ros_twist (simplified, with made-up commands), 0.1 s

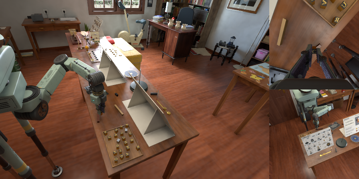R 563 -35 86, 0 -1 -100, -81 -58 0, 12. Base. Camera 457 -680 746, 37 71 -60, 90 -42 6

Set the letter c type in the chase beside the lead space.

twist: {linear: {x: 0.006, y: 0.205, z: -0.005}, angular: {x: -0.02, y: -0.03, z: 0.70}}
gripper: {position: 0.009}
cmd_vel: {linear: {x: 0.000, y: 0.000}, angular: {z: 0.00}}
